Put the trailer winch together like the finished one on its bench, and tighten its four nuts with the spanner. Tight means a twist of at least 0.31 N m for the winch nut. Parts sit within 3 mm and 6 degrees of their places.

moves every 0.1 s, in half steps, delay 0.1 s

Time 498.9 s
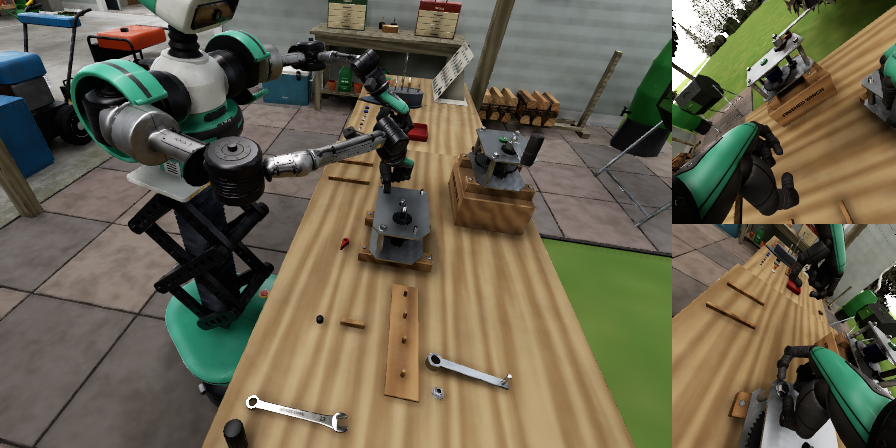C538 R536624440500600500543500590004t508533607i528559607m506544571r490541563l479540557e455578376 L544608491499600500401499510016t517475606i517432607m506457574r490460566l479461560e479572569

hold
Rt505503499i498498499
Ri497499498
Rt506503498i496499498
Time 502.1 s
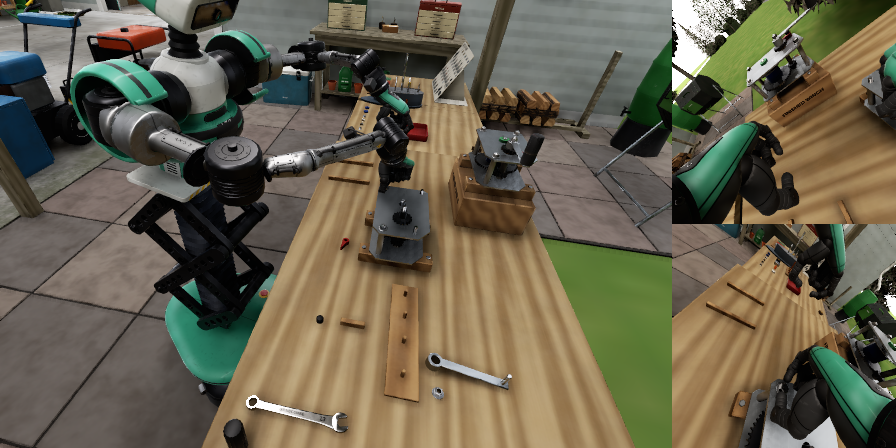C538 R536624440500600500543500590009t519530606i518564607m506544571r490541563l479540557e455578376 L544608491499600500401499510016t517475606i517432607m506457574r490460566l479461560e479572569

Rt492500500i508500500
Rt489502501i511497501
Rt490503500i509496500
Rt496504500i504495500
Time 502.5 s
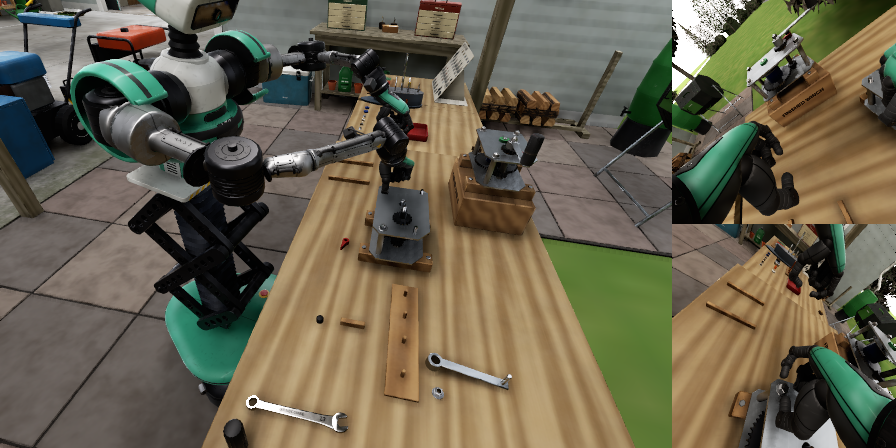C538 R536624440500600500543500590009t508530607i529563608m506544571r490541563l479540557e455578376 L544608491499600500401499510016t517475606i517432607m506457574r490460566l479461560e479572569

Rt501506499i498494499
Rt504507499i495493498
Rt505505499i496494498
Ri498497499
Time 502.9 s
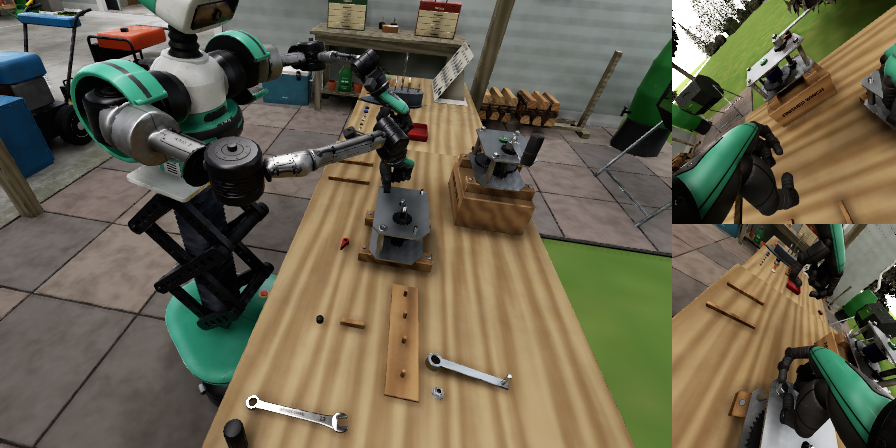C538 R536624440500600500543500590000t509536606i526557607m506544571r490541563l479540557e455578376 L544608491499600500401499510016t517475606i517432607m506457574r490460566l479461560e479572569

Rt504501499i498498499
Rt504501499i497499499
Rt505501499i496499499
Rt506502499i496499499
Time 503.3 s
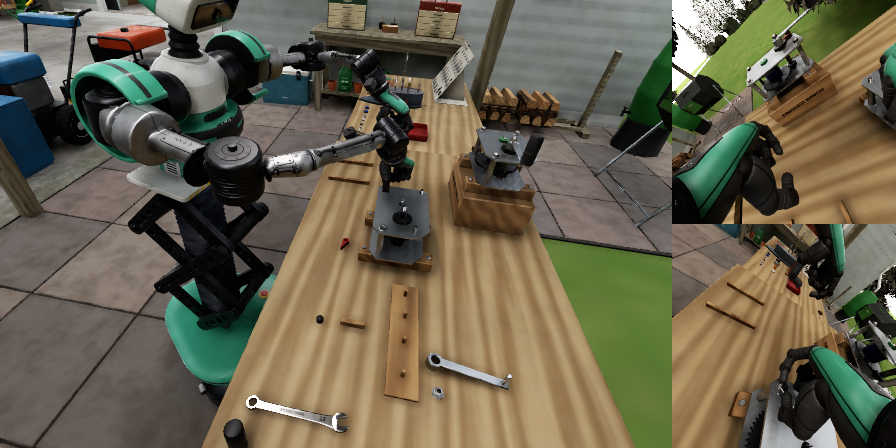C538 R536624440500600500543500590001t512535606i524557607m506544571r490541563l479540557e455578376 L544608491499600500401499510016t517475606i517432607m506457574r490460566l479461560e479572569

Rt506502499i496499499
Rt505502498
Rt504502498i498498499
Rt502497501i498503501
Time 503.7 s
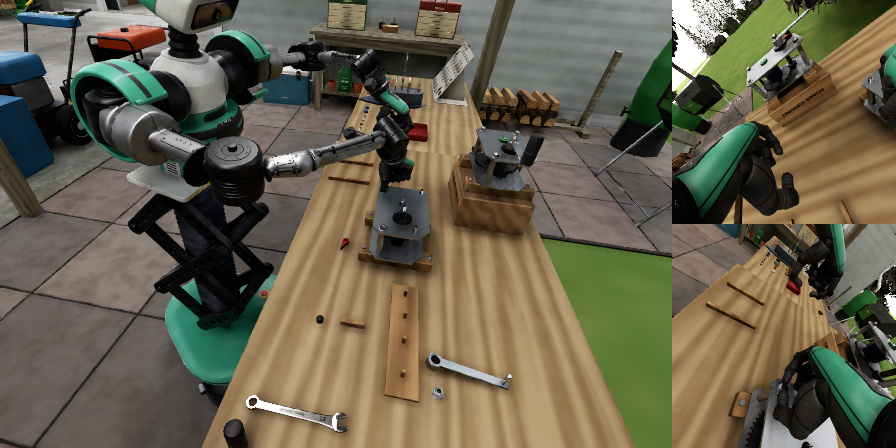C538 R536624440500600500543500590002t518534606i519559607m506544571r490541563l479540557e455578376 L544608491499600500401499510016t517475606i517432607m506457574r490460566l479461560e479572569

Rt501496501i498506501
Rt501495501i499507501
Rt499496500i502505500
Rt494498500i506502500
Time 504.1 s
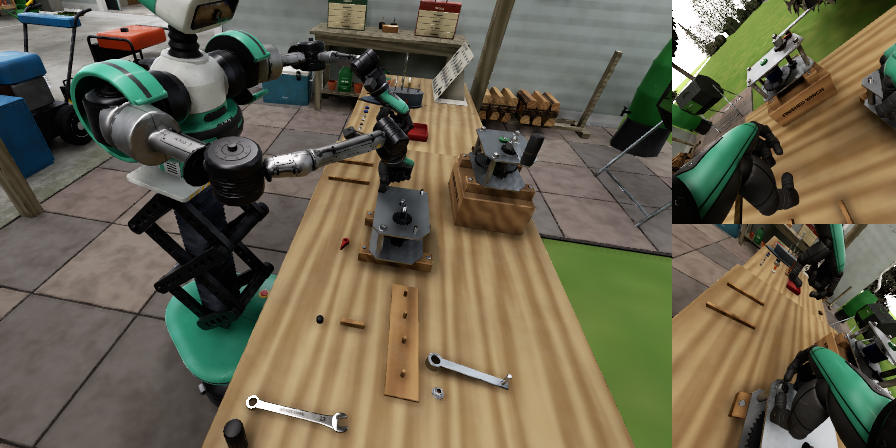C538 R536624440500600500543500590010t519529607i518565608m506544571r490541563l479540557e455578376 L544608491499600500401499510016t517475606i517432607m506457574r490460566l479461560e479572569

Rt490501500i510498500
Rt489502500i510496500
Rt493503500i506495500
Rt499505499i500494499
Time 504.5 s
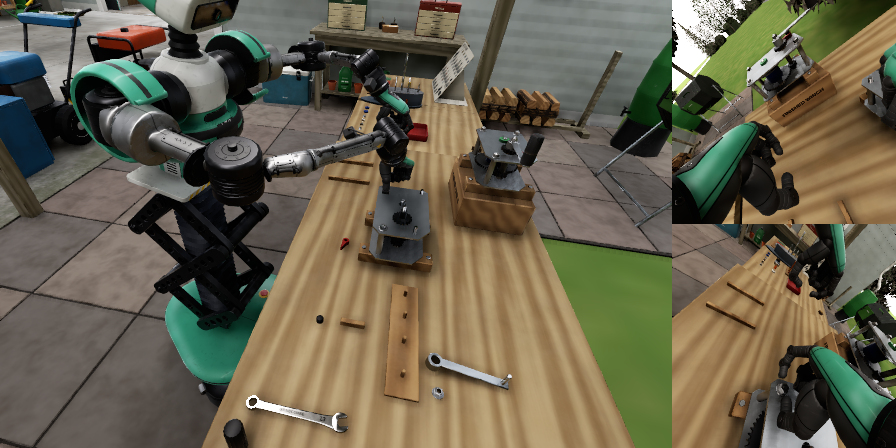C538 R536624440500600500543500590008t507530607i530562608m506544571r490541563l479540557e455578376 L544608491499600500401499510016t517475606i517432607m506457574r490460566l479461560e479572569

Rt503507499i496493498
Rt504507499i495493498
Rt504504500i497496499
Rt504502499i498499499
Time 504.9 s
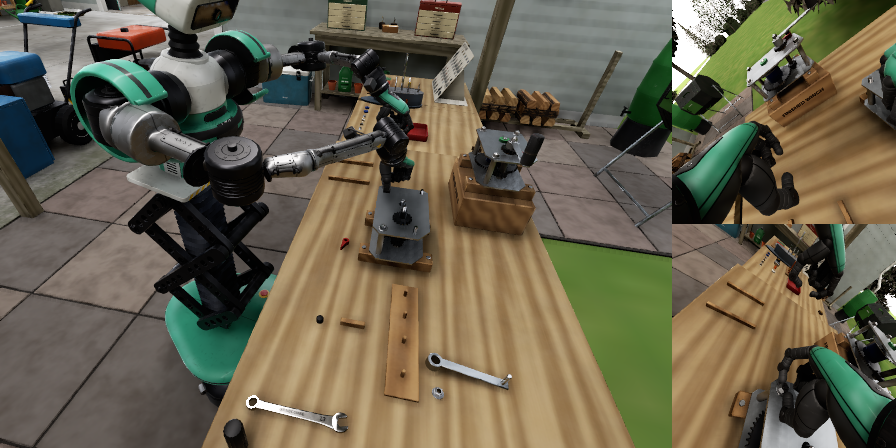C538 R536624440500600500543500590000t509536607i526556607m506544571r490541563l479540557e455578376 L544608491499600500401499510016t517475606i517432607m506457574r490460566l479461560e479572569

Rt505501499i498499499
Rt505501499i497499499
Rt505501499i496499499
Rt506502499i496499499
